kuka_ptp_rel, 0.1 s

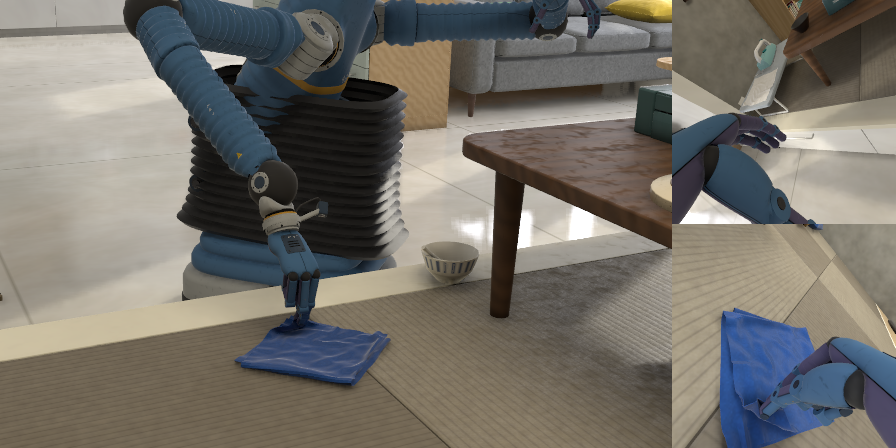R joints 76 113 -82 90 85 -26 36, 418 -1019 34, -3 3 -100, 70 -71 -4, 0, tips 16 31 144, 15 43 144, 6 36 74, -9 36 57. L joints 120 21 -58 113 62 -116 76, 703 -28 426, 0 0 -100, -100 0 0, 116, tips 15 27 139, 23 -111 142, 6 -111 142, -10 -112 137. Torso joints 9. Camera 993 -2520 749, -31 90 -32, 94 33 2

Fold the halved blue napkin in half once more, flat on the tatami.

R: PTP_REL {A1 -0.14, A2 0.64, A3 -0.42, A4 1.21, A5 -2.82, A6 1.26, A7 3.02}
